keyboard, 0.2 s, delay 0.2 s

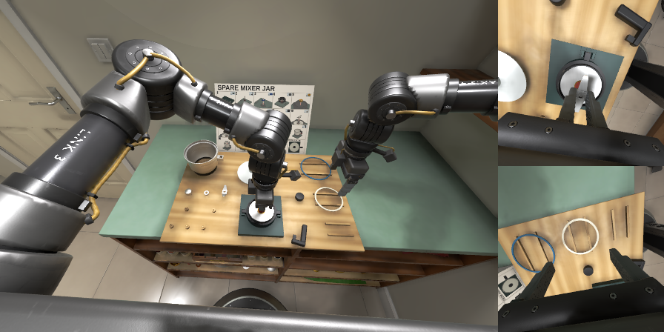R 290 477 353, 0 100 0, -5 0 -100, 96. L 42 524 288, 0 100 0, -5 0 -100, 17. Base. Camera 621, 0 76 65, 100 0 0

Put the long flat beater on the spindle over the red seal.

L> a1 f9 x17
